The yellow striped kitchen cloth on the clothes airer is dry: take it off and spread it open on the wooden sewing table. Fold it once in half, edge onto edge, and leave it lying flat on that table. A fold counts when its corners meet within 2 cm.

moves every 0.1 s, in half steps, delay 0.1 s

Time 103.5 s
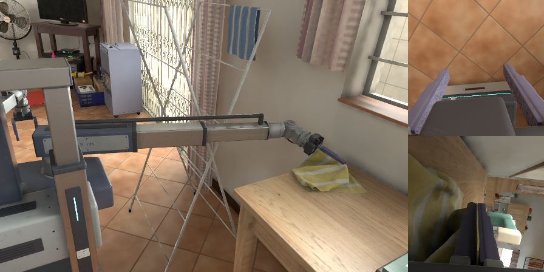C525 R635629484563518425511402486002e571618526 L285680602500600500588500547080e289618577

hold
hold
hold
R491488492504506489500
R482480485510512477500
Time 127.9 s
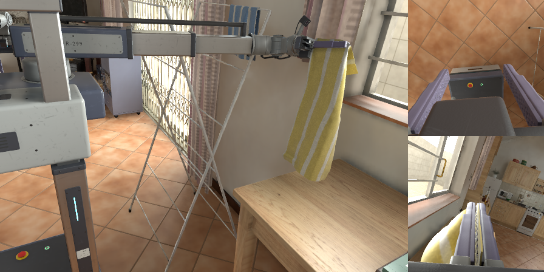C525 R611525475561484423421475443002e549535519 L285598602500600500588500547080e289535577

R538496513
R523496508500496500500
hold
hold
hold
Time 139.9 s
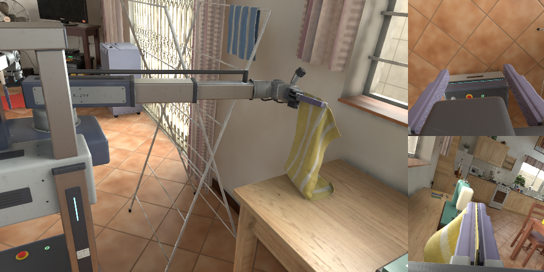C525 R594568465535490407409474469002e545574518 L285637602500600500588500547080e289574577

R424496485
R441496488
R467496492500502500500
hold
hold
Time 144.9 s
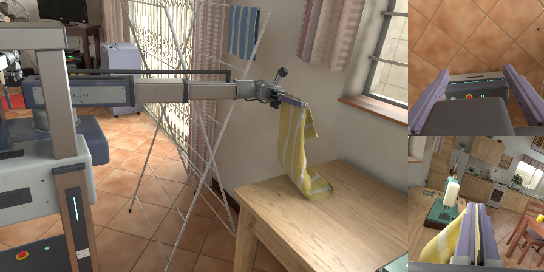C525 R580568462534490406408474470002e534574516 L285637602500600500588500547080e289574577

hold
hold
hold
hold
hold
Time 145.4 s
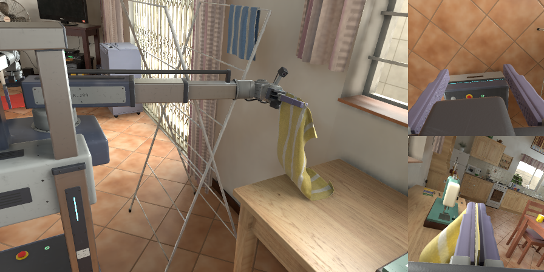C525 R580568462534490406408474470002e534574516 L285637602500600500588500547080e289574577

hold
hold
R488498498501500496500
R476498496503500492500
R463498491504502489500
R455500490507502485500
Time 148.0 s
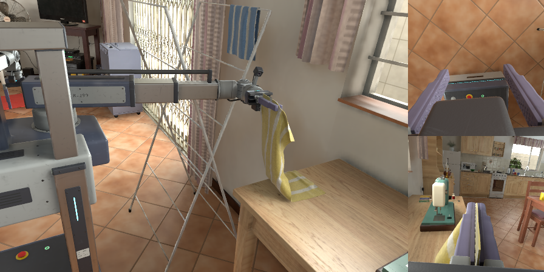C525 R561570458529492405404500471002e518574512 L285637602500600500588500547080e289574577

hold
hold
hold
hold
hold
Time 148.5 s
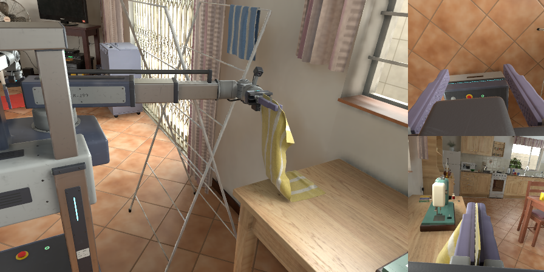C525 R561570458529492405404500471002e518574512 L285637602500600500588500547080e289574577

hold
hold
hold
hold
hold
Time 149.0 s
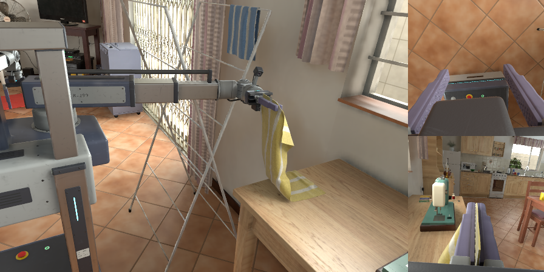C525 R561570458529492405404500471002e518574512 L285637602500600500588500547080e289574577

hold
hold
hold
hold
hold
hold
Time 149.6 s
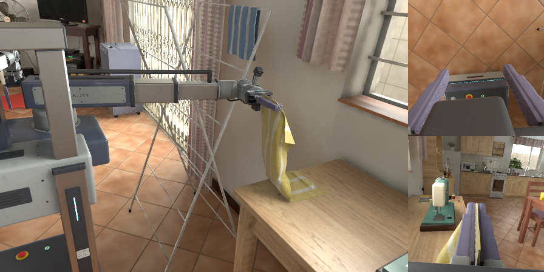C525 R561570458529492405404500471002e518574512 L285637602500600500588500547080e289574577

hold
hold
hold
hold
hold
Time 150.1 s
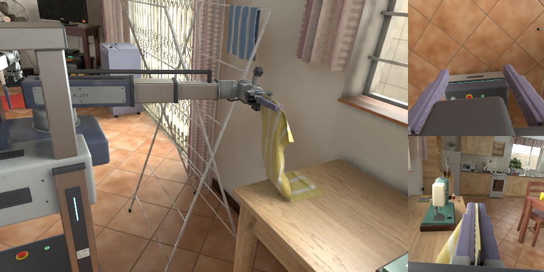C525 R561570458529492405404500471002e518574512 L285637602500600500588500547080e289574577

hold
hold
hold
R498500500 L498502500
R498510500e500514500 L498514500e500514500
R498528500e500532500 L498530500e500532500
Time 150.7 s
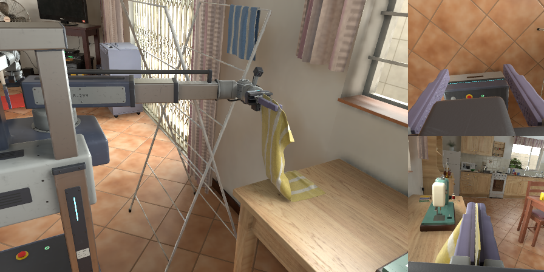C525 R561571458529492405404500471002e518575512 L285638602500600500588500547080e289575577

R498544500e500544500 L500548500e500544500
R498556500e500550500 L500560500e500550500
R498558500e498550500 L498562500e500550500
R496556499e498548500 L498562500e500548500
R496552499e498548500 L498560502e500548500
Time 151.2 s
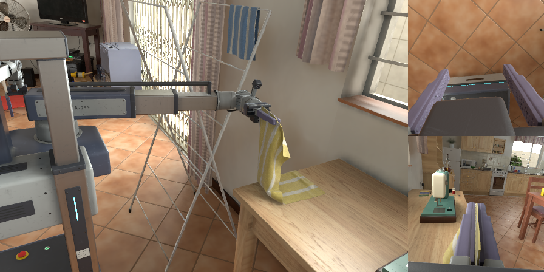C525 R561583458529494404404500471002e518587512 L285650602500600500588500547080e289587577

R498550500e498548500 L498560502e500548500
R498544500e500548500 L498556500e500548500
R498532500e500544500 L498542500e500544498
hold
L498506500
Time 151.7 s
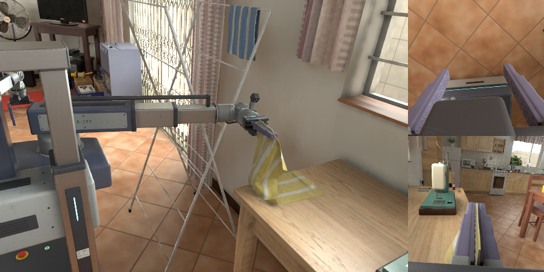C525 R561593458529492405404500471002e518598512 L285660602500600500588500547080e289598577

hold
hold
hold
hold
hold
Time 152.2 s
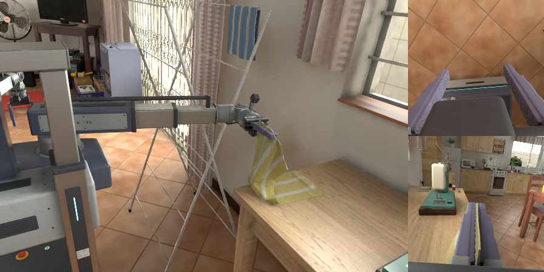C525 R561593458529492405404500471002e518597512 L285660602500600500588500547080e289597577

R486498498500500498500
R474496496501500494500
R457496492502500490500
R449496489504502489500
R451498489504502490500
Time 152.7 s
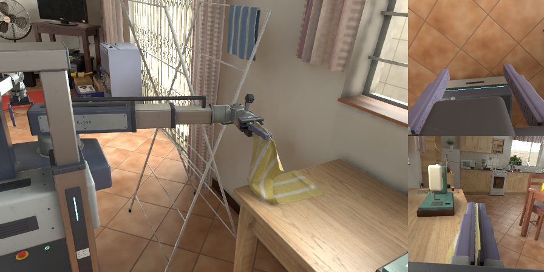C525 R554593456528492404404505471002e512598511 L285660602500600500588500547080e289598577

R463498491503502492500
R478496496
hold
hold
hold
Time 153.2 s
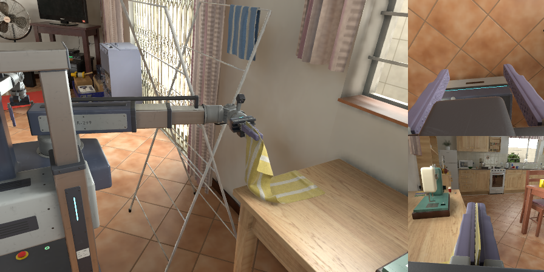C525 R550593455527492404404508472002e508598510 L285660602500600500588500547080e289598577

hold
R498500500 L498502500
R498514500e500516500 L498516500e500516500
R498532500e500534500 L498534500e500534500
R498548500e498546500 L500550500e500546500
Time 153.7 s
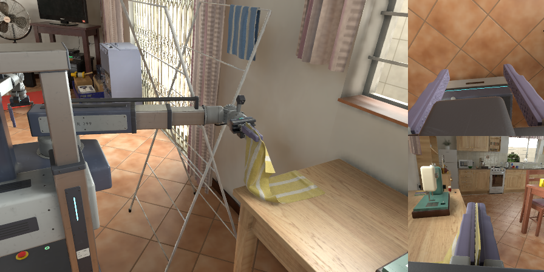C525 R550596455527492404404508472002e508601510 L285663602500600500588500547080e289601577

R498556500e498550500 L500560500e500550500
R496556499e498550500 L498562500e500550500
R496554499e498548500 L498562500e500548500
R498548500e500548500 L498556500e500548500
R498532500e500544500 L500542500e500544500
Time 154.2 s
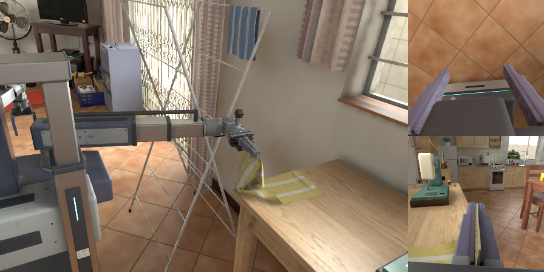C525 R549609455527493404404508472002e508613510 L285676602500600500588500547080e289613577

R498514500
hold
L498498500
hold
hold
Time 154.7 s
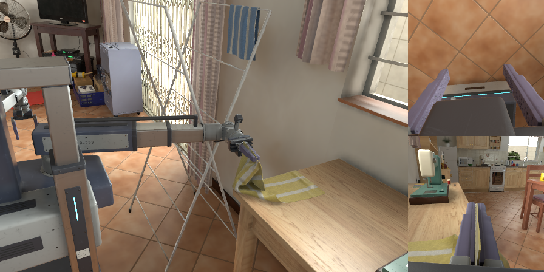C525 R549611455527492404404508472002e508616510 L285679602500600500588500547080e289616577

hold
hold
R506500501498500512500
R514502502496500526500
R524506504492502543500
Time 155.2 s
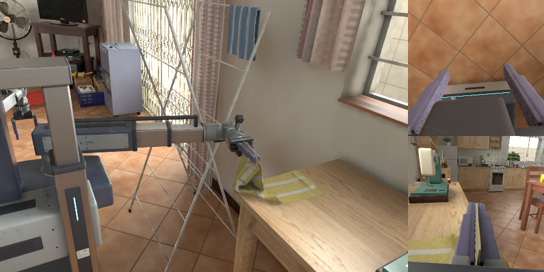C525 R551612456528493404404501472002e509616510 L285679602500600500588500547080e289616577

R529508507491502553500
R533510508489500561500
R533512508489498563500
R533512506489498563500
R533510506487498561500
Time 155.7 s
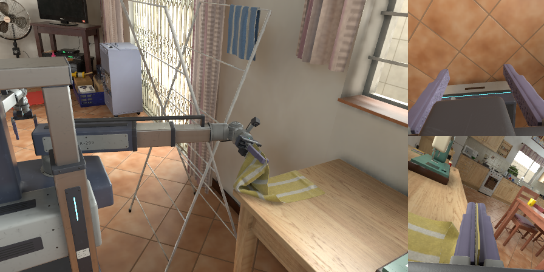C525 R559615457530498405416452475002e516616512 L285679602500600500588500547080e289616577

R527508507489498551500
R517506505493498537500
R508502503497500520500
R502498500499500508500
R500496500500500502500
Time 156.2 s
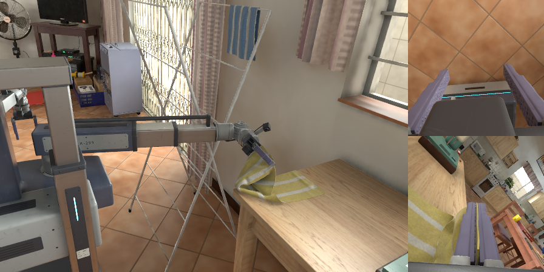C525 R564617458531501405433429478002e520616513 L285679602500600500588500547080e289616577

hold
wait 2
R496502499 L498504500
R496516499e500520500 L498518500e500520500
R498532500e500536500 L498534500e500536500
R498540500e502544500 L498544500e500544500
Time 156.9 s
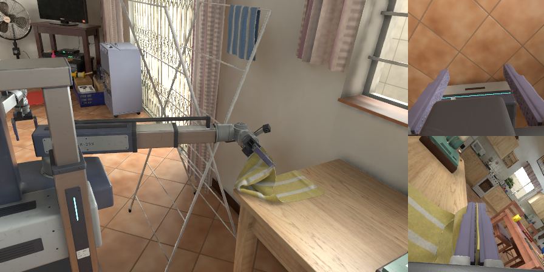C525 R563620458531501405433429478002e519619512 L285682602500600500588500547080e289619577

R498534500e502538500 L498538500e500538500
R498518500e500522500 L498522500e500522500
hold
hold
hold
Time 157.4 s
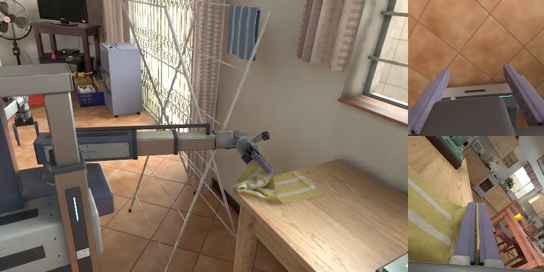C525 R564625458531501405433429478002e520625512 L285687602500600500588500547080e289625577

R501502504500500510500
R505508509498500524500
R507514516495498538500
R511518520496496548500
R512522522495496554500
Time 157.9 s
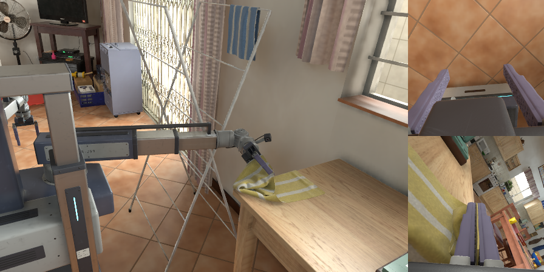C525 R565628461531505405451416479002e521624515 L285687602500600500588500547080e289624577

R512522522494494556500
R512522522494494556500
R510522524495492554500
R509518520496492544500
R505512515496494532500
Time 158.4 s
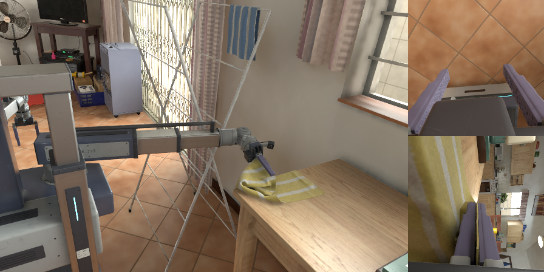C525 R568634467532515406494402483002e524624519 L285687602500600500588500547080e289624577

R503506507499496518500
hold
R498498500500500502500
hold
hold
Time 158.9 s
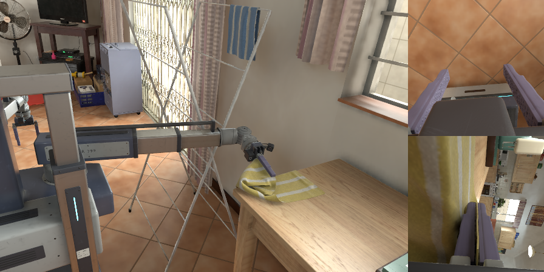C525 R569635468532516407503401483002e524624520 L285687602500600500588500547080e289624577

hold
R498500500 L500502500
R498510500e500514500 L500512500e500514500
R498518500e502522500 L500522500e500522500
R498518500e500522500 L498522502e500522500
hold
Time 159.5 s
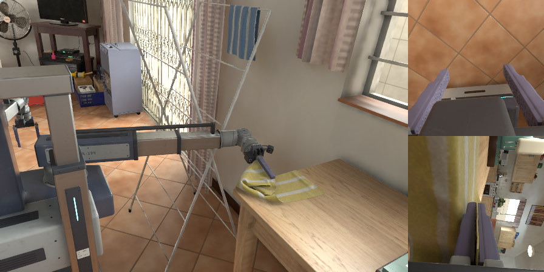C525 R569638468532516407502401484002e524628520 L285690602500600500588500547080e289628577

hold
hold
hold
R506498499
R514498498
R525500498
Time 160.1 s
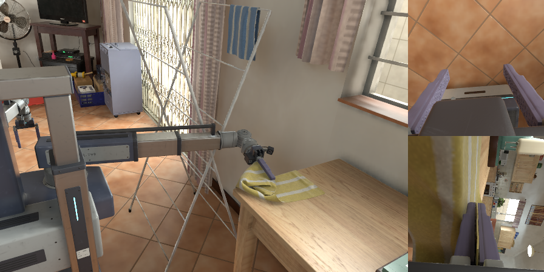C525 R570638468532516407502401484002e526628520 L285691602500600500588500547080e289628577

R533500498
R537500496502498500500
R539500497
R537500498
R537500498502498500500
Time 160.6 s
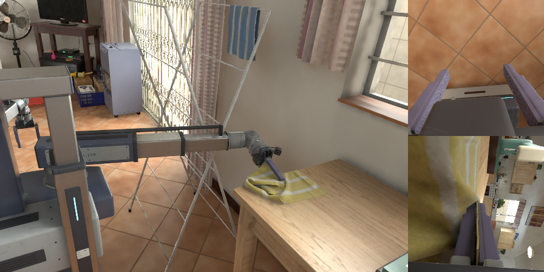C525 R579639467532516407502401484002e534628519 L285691602500600500588500547080e289628577

R537500498
R537500496
R531502497502498500500
R523502498
R514502498
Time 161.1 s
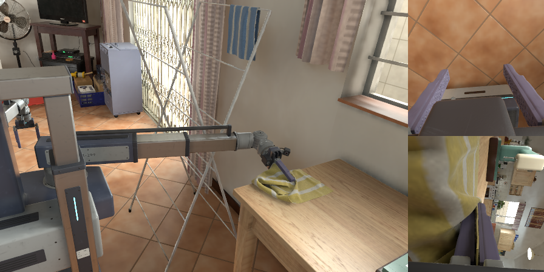C525 R586639466533516407503401484002e541628519 L285691602500600500588500547080e289628577

hold
hold
hold
hold
hold
